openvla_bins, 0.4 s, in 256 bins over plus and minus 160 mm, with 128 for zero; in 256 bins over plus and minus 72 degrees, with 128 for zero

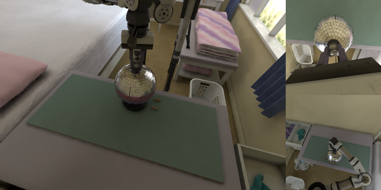R -26 -135 547, -7 64 76, -100 0 -9, 28. Base. Camera 604, 7 -64 -76

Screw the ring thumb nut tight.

128 129 128 128 130 130 1 128 128 128
